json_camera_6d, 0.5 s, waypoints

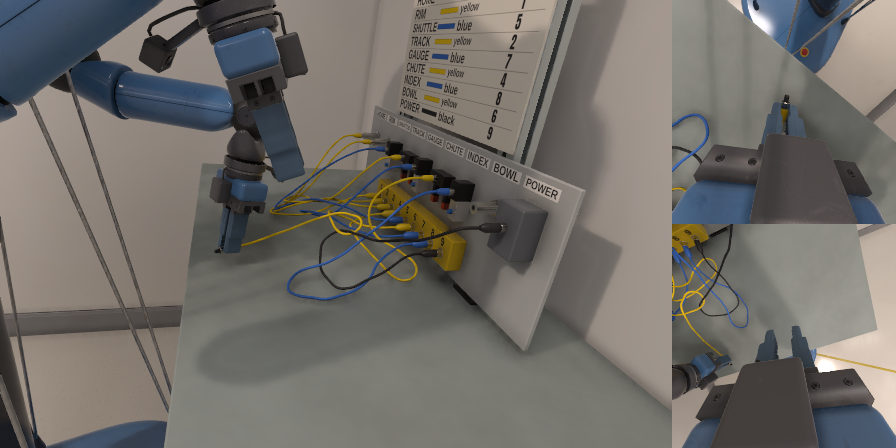R -49 -63 420, 27 87 40, 10 39 -91, 23. L -186 34 715, -25 93 26, -64 -36 67, 10. Base. Camera 362, 12 -92 -38
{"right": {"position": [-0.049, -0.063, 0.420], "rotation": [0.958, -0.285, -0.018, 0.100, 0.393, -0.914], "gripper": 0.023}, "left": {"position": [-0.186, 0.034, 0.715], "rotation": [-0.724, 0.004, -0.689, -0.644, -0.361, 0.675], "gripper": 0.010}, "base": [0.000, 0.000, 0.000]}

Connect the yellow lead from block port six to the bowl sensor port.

{"right": {"position": [-0.049, -0.063, 0.420], "rotation": [0.958, -0.285, -0.018, 0.100, 0.393, -0.914], "gripper": 0.023}, "left": {"position": [-0.141, -0.045, 0.635], "rotation": [-0.234, 0.057, -0.971, -0.952, -0.217, 0.217], "gripper": 0.000}, "base": [0.000, 0.000, 0.000]}
